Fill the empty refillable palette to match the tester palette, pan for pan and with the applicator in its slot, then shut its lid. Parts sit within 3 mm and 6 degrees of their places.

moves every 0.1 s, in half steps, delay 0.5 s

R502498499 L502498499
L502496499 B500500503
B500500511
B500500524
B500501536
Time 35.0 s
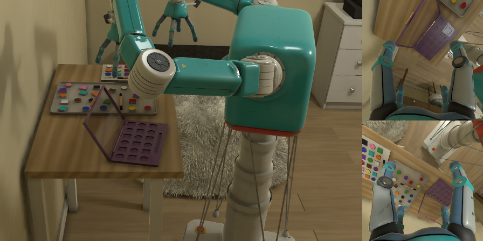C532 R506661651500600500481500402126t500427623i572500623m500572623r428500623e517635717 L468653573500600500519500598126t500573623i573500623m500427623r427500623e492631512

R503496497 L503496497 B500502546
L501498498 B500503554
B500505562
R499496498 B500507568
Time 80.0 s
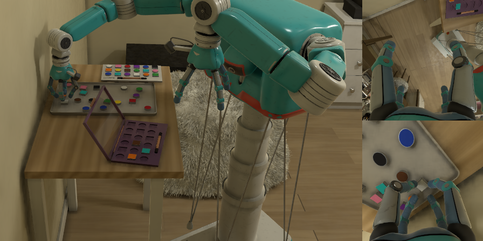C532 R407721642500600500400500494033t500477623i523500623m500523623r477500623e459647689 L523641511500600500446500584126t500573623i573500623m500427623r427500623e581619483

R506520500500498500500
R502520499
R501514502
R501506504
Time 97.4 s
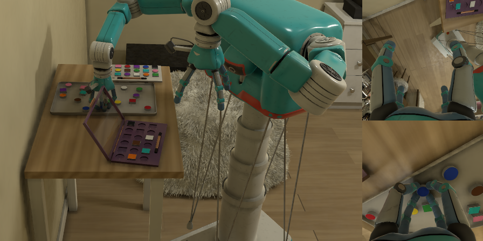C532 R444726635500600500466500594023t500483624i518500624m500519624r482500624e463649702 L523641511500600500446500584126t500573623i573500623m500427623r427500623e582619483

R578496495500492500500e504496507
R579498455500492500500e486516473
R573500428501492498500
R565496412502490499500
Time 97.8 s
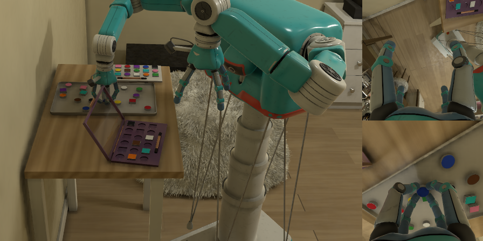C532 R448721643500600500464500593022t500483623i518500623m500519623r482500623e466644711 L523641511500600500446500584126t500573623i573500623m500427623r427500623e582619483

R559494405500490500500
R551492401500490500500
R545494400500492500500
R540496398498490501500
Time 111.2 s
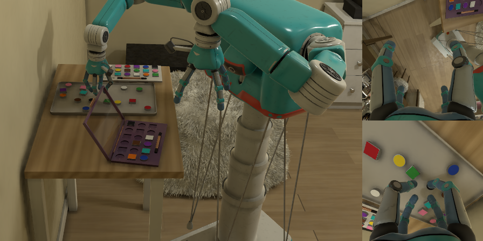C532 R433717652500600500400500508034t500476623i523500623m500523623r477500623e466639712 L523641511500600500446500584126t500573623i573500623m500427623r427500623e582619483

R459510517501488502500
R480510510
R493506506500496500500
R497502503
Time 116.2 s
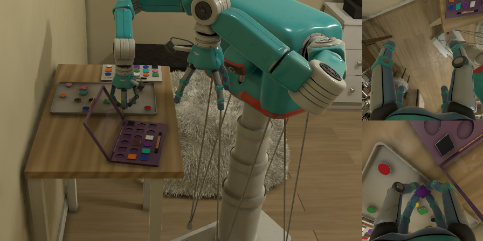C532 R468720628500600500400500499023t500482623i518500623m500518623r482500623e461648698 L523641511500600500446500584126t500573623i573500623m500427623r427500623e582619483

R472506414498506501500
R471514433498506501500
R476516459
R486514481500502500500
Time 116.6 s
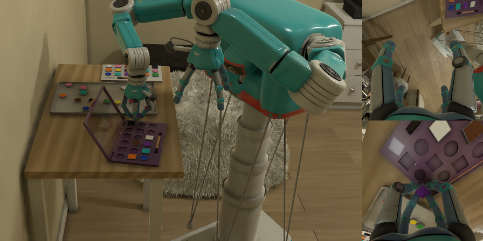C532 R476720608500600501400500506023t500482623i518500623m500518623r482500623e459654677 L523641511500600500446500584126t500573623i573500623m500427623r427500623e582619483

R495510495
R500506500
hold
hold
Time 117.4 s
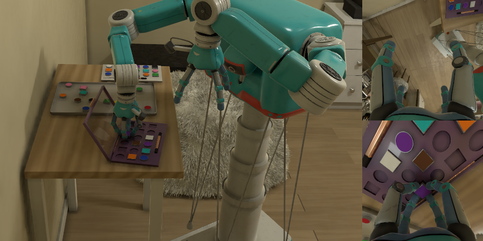C532 R469725592500600501401500510023t500482623i518500623m500518623r482500623e461658662 L523641511500600500446500584126t500573623i573500623m500427623r427500623e582619483

R503492497t500498500i502500500m500502500r498500500
R506492492t500496500i504500500m500504500r497500500
R511492487r497500500
R511494489i503500500
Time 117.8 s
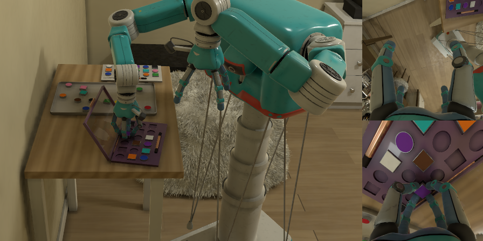C532 R469725592500600500401500510023t500482623i518500623m500518623r481500623e461658663 L523641511500600500446500584126t500573623i573500623m500427623r427500623e582619483

R509494493
R506490498t500499500m500501500r499500500
R503482503
R503474510
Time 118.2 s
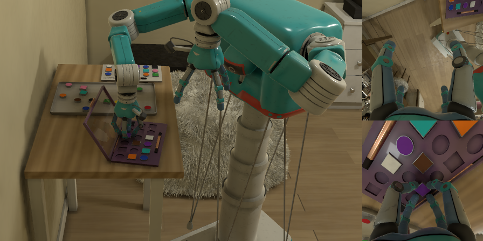C532 R471725590500600500401500510030t500478623i521500623m500521623r479500623e461658661 L523641511500600500446500584126t500573623i573500623m500427623r427500623e582619483

R505468519500502500500
R510468545
R515472570500504500500
R512482590500506500500e492478585
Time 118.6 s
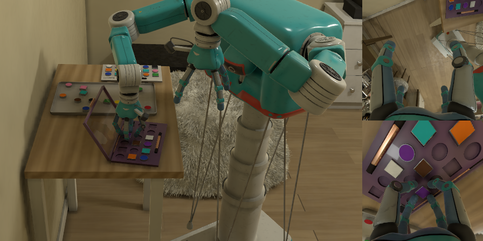C532 R472723590500600500401500510032t500477623i523500623m500523623r477500623e461658660 L523641511500600500446500584126t500573623i573500623m500427623r427500623e582619483

R505488600
R491492604500504500500
R478494600500506500500
R460498594
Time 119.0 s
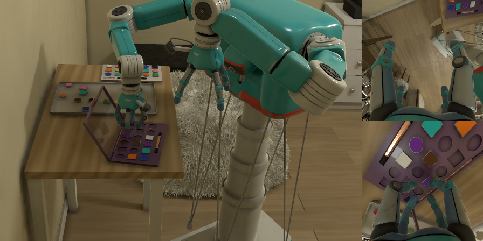C532 R473717598500600500401500512033t500477623i523500623m500523623r477500623e459655669 L523641511500600500446500584126t500573623i573500623m500427623r427500623e582619483

R445500588500504500500
R433500581500506500500
R425498573502506499500
R421498567502504499500
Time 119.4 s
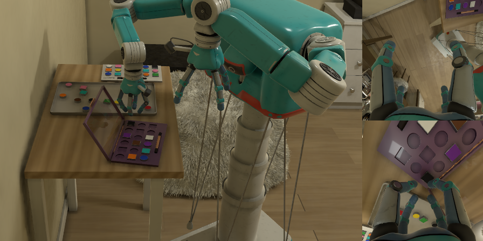C532 R471716620500600500401500516033t500477623i523500623m500523623r477500623e459650691 L523641511500600500446500584126t500573623i573500623m500427623r427500623e582619483

R418498564500504500500
R419498562500506500500e510476522
R416496558e509484516
R416496556501504502500e505490509
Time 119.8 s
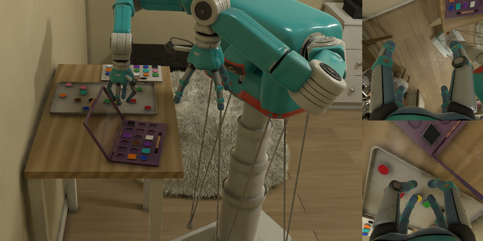C532 R457717637500600500402500519033t500477623i523500623m500523623r477500623e464643706 L523641511500600500446500584126t500573623i573500623m500427623r427500623e582619483

R420500557501506502500e504496507
R434504547
R451508534500502500500
R472510520500502500500
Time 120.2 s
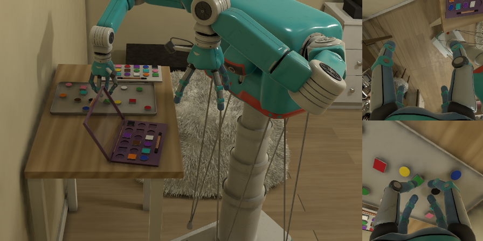C532 R438717650501600500403501523033t500477623i523500623m500523623r477500623e467639712 L523641511500600500446500584126t500573623i573500623m500427623r427500623e582619483

R484508511
R495504504
R500502500
R502500499
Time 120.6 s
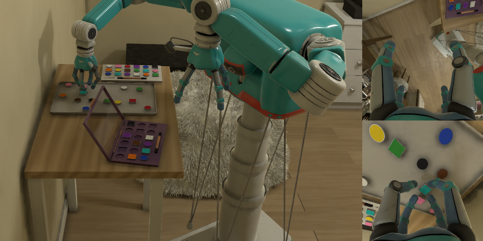C532 R424718660500600500403500525033t500477623i523500623m500523623r477500623e467640712 L523641511500600500446500584126t500573623i573500623m500427623r427500623e582619483

hold
hold
hold
R502506499500496500500
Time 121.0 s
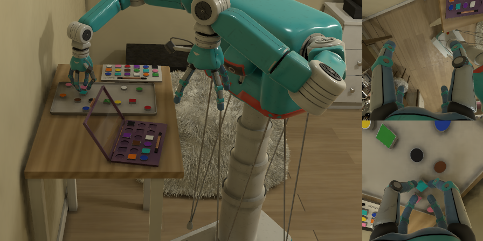C532 R421720661500600500403500526033t500477623i523500623m500523623r477500623e466641712 L523641511500600500446500584126t500573623i573500623m500427623r427500623e582619483

R502514499500494500500
R502516501500496500500
R502514501
R502508499
hold
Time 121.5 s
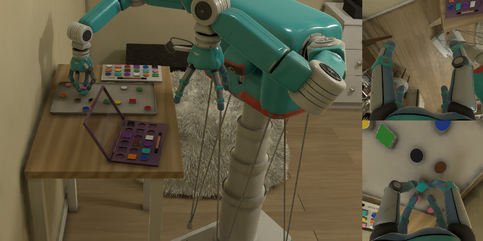C532 R421721661500600500403500525033t500477623i523500623m500523623r477500623e466642711 L523641511500600500446500584126t500573623i573500623m500427623r427500623e582619483

R500500500
R500502500
R502504499
R502504499
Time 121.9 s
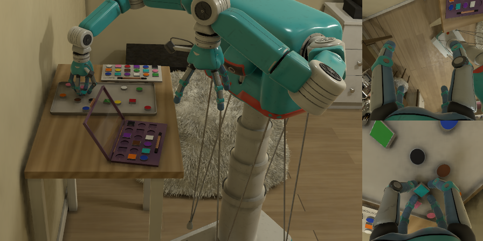C532 R422725661500600500403500523033t500477623i523500623m500523623r477500623e466643711 L523641511500600500446500584126t500573623i573500623m500427623r427500623e581619483

R502502501
hold
hold
Rt500504500i496500500m500496500r504500500
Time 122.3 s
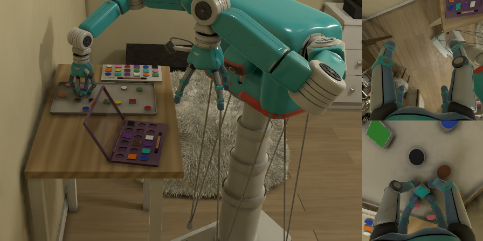C532 R422726660500600500403500523033t500477623i523500623m500523623r477500623e466644710 L523641511500600500446500584126t500573623i573500623m500427623r427500623e581619483

Rt500505500m500495500
Rt500505500i495500500r505500500
R500500500t500505500i495500500m500495500r505500500
R500498500t500505500i495500500m500495500r505500500
R500494500t500501499i498500499m500498499r502500499
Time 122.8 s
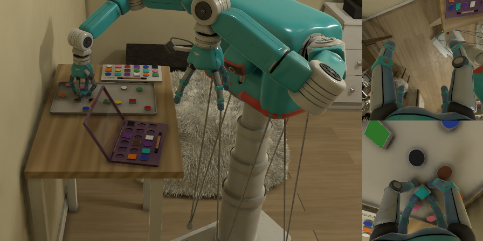C532 R422726660500600500403500523032t500477623i522500623m500523623r478500623e466644710 L523641511500600500446500584126t500573623i573500623m500427623r427500623e582619483

R504488499t500503498i496500498m500496498r505500498
R512476492500498500500
R525466485r504500498
R548470470500498500500
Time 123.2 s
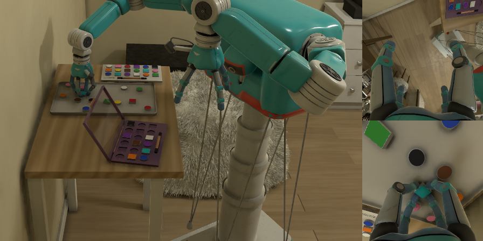C532 R422726660500600500403500523023t500482624i518500624m500519624r481500624e466644710 L523641511500600500446500584126t500573623i573500623m500427623r427500623e582619483

R569480458500496500500
R583492448500494500500
R588496445
R588498443500496500500
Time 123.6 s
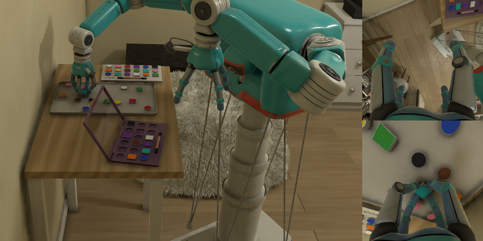C532 R424723659500600500403500522023t500482623i518500623m500518623r482500623e466642711 L523641511500600500446500584126t500573623i573500623m500427623r427500623e581619483

R587494441500494500500e487508475
R584494435499494498500
R582494430
R578496429500496500500
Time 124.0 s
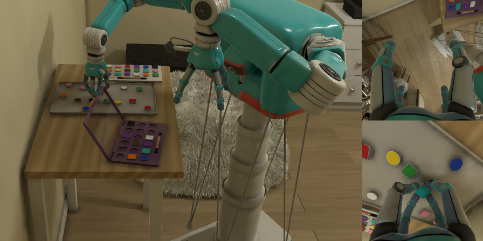C532 R441721648500600500402500520023t500482623i518500623m500518623r482500623e466642712 L523641511500600500446500584126t500573623i573500623m500427623r427500623e581619483

R571494426500494500500
R566496422500494500500
R558498418500496500500
R546498411498496501500
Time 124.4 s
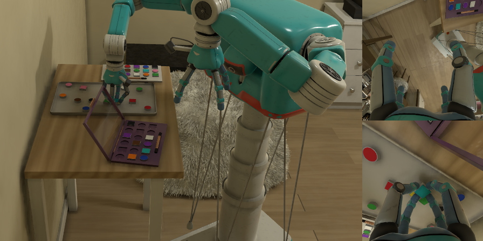C532 R459720635500600500401500516023t500482623i518500623m500518623r482500623e463646704 L523641511500600500446500584126t500573623i573500623m500427623r427500623e581619483

R535502409498496501500e493522407
R523508425500496500500
R512514445500496500500
R505516472
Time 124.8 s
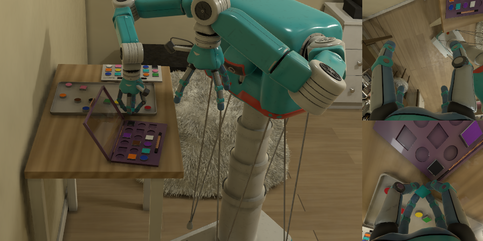C532 R474720618500600501401500512023t500482623i518500623m500518623r482500623e460653688 L523641511500600500446500584126t500573623i573500623m500427623r427500623e582619483

R503512489
R502506499
R502502501
hold
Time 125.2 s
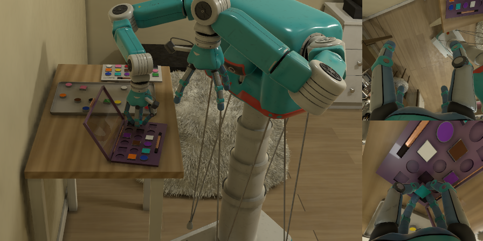C532 R479723602500600501400500509023t500482623i518500623m500518623r482500623e460658671 L523641511500600500446500584126t500573623i573500623m500427623r427500623e582619483

hold
hold
Rt500501499i498500499m500498499r502500499
R501498502t500501500i499500500m500499500r501500500
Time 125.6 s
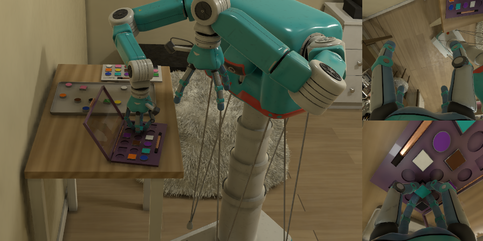C532 R479725601500600500400500509023t500482623i518500623m500518623r482500623e460659669 L523641511500600500446500584126t500573623i573500623m500427623r427500623e582619483

R502496499t500498500i502500500m500502500r498500500
R504494499t500497500i503500500m500503500r497500500
R508492492t500496500i504500500m500504500r496500500
R513494486
R511494489t500498500
R507494494
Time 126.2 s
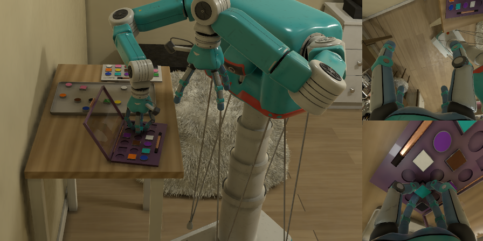C532 R480725601500600500400500509023t500482623i518500623m500519623r482500623e460660669 L523641511500600500446500584126t500573623i573500623m500427623r427500623e582619483

R504488499
R501482502
R498474509
R496470522
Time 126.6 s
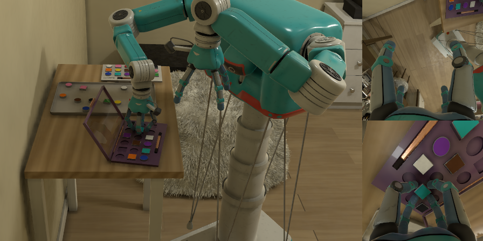C532 R481725599500600500400500509031t500478623i522500623m500523623r478500623e460660667 L523641511500600500446500584126t500573623i573500623m500427623r427500623e582619483

R486470545
R475474569
R465484584
R457492593e506466596
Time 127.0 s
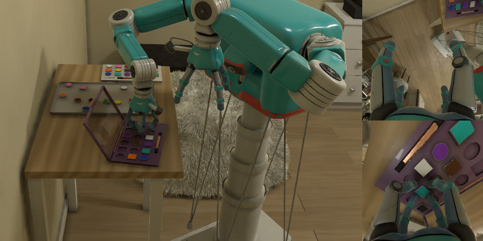C532 R482722598500600500400500509032t500477623i523500623m500523624r477500623e460659667 L523641511500600500446500584126t500573623i573500623m500427623r427500623e582619483

R451496592e511462594
R446496590
R439496587
R435496586
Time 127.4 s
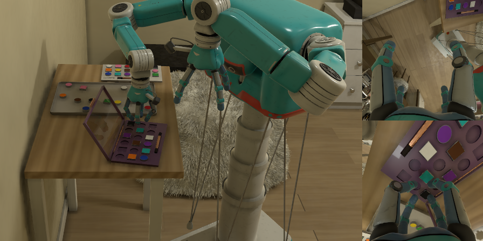C532 R477717609500600500400500509032t500477623i523500623m500523624r477500623e459654682 L523641511500600500446500584126t500573623i573500623m500427623r427500623e582619483

R431496581500502500500
R428498578
R425498575
R427498572
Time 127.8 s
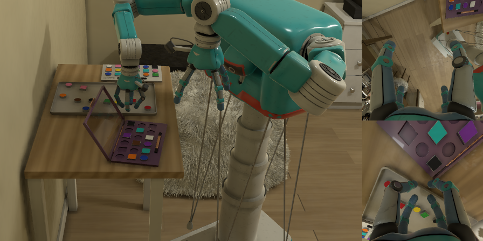C532 R466717628500600500400500509032t500477623i523500623m500523624r477500623e462646701 L523641511500600500446500584126t500573623i573500623m500427623r427500623e581619483

R427498572
R423498575
R425498573e507488511
R432500569
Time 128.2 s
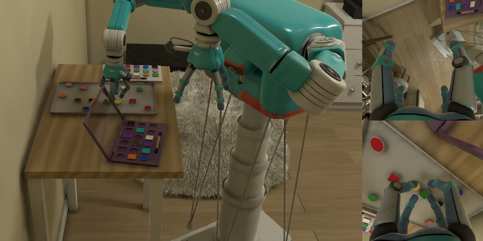C532 R450717646500600500400500510032t500477623i523500623m500523624r477500623e467640713 L523641511500600500446500584126t500573623i573500623m500427623r427500623e581619483

R444502559
R459508547
R474508528
R489508513
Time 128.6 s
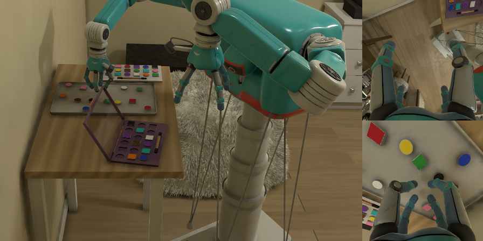C532 R433717661500600500400500510032t500477623i523500623m500523624r477500623e470637718 L523641511500600500446500584126t500573623i573500623m500427623r427500623e582619483

R497506505
R501502502
hold
hold
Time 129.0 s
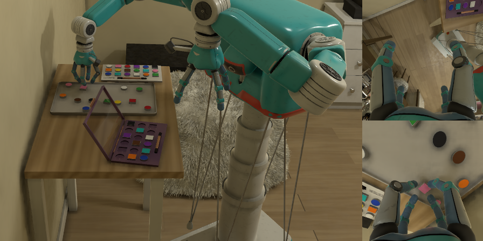C532 R422719672500600500400500510032t500477623i523500623m500523624r477500623e470638718 L523641511500600500446500584126t500573623i573500623m500427623r427500623e582619483

R499506498
R496516495
R497522497
R500522500500502500500
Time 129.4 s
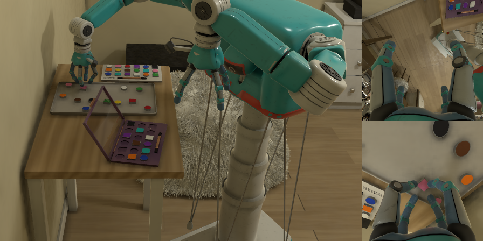C532 R421721673500600500400500510032t500477623i523500623m500523624r477500623e470639718 L523641511500600500446500584126t500573623i573500623m500427623r427500623e582619483

R502516501
R502506499
hold
Ri501500500
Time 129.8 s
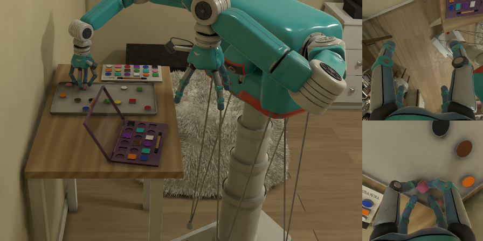C532 R420723672500600500400500510032t500477623i523500623m500523624r477500623e470640717 L523641511500600500446500584126t500573623i573500623m500427623r427500623e582619483

hold
Rm500501500
Rt500504500i496500500m500496500r504500500
Rt500505500i495500500m500495500r505500500
Rt500505500r505500500
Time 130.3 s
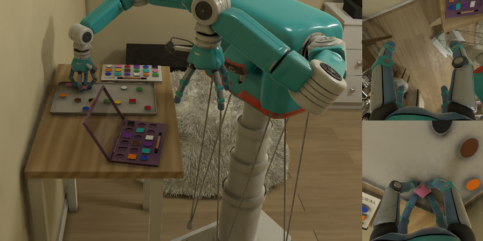C532 R420726672500600500401500511032t500477623i522500623m500523623r477500623e469642716 L523641511500600500446500584126t500573623i573500623m500427623r427500623e582619483

Rt500505500i495500500m500495500r505500500
Rt500501500i495500500m500499500r505500500
R502494501t500502499i497500499m500497499r503500499
R502488499t500503498i496500497m500495497r504500497
R511476493
R524466481i496500498m500495498r504500498
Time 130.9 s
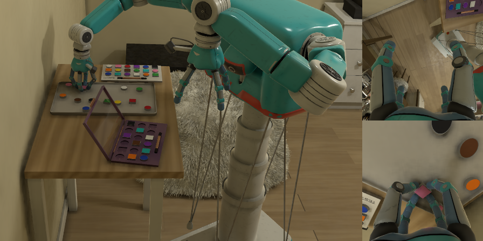C532 R420726672500600500401500511024t500482623i519500623m500519624r481500623e469642716 L523641511500600500446500584126t500573623i573500623m500427623r427500623e582619483

R546470463m500496499
R566480445
R579488435e497492497
R587494432e493500489
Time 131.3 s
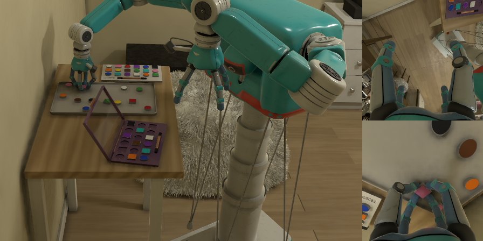C532 R421724672500600500401500511023t500482623i518500623m500518623r482500623e469641717 L522641511500600500446500584126t500573623i573500623m500427623r427500623e582619483

R589496430e489506484
R588498428
R584498429499498498500
R580498428
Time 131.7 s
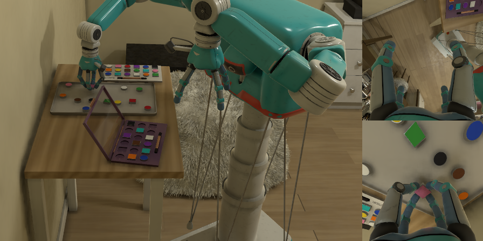C532 R434720661500600500401500511023t500482623i518500623m500519623r482500623e470638717 L523641511500600500446500584126t500573623i573500623m500427623r427500623e582619483

R576498423
R571496420
R563494414
R554494410
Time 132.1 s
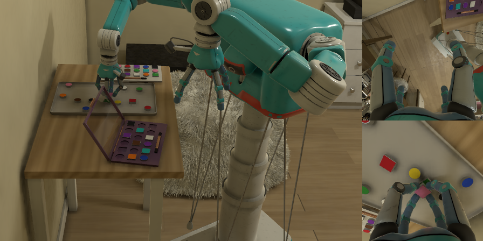C532 R452720646500600500401500510023t500482623i518500623m500519623r482500623e467641712 L523641511500600500446500584126t500573623i573500623m500427623r427500623e582619483

R546494404e478528404
R537496401
R523496396
R509496396
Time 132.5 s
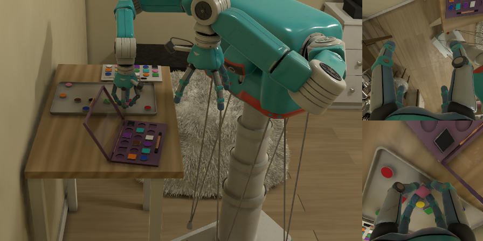C532 R468720629500600500400500510023t500482623i518500623m500519623r482500623e462649699 L523641511500600500446500584126t500573623i573500623m500427623r427500623e582619483

R496496395
R484498398
R473500404
R466502408
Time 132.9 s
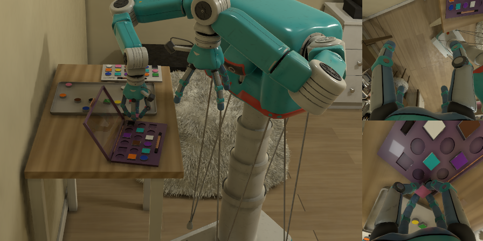C532 R476720608501600500400501510023t500482623i518500623m500519623r482500623e459656677 L523641511500600500446500584126t500573623i573500623m500427623r427500623e582619483

R469508424
R474512445
R486514471
R495512489
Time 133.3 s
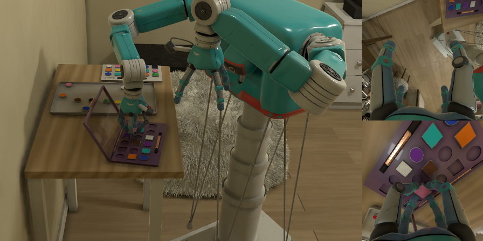C532 R473721586501600501400501510023t500482623i518500623m500519623r482500623e461658656 L523641511500600500446500584126t500573623i573500623m500427623r427500623e582619483

R499508498
R501504502
R501502502
hold
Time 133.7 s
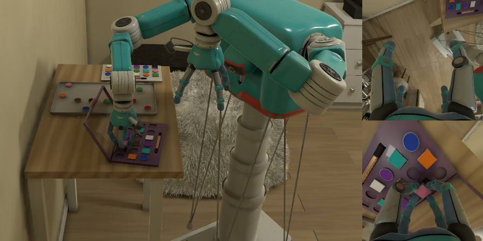C532 R468723573501600500400501510023t500482623i518500623m500519623r482500623e465658646 L523641511500600500446500584126t500573623i573500623m500427623r427500623e582619483

Rm500495498
hold
Rt500502499i497500499m500496498r503500499
Rt500501500i499500500m500499500r501500500
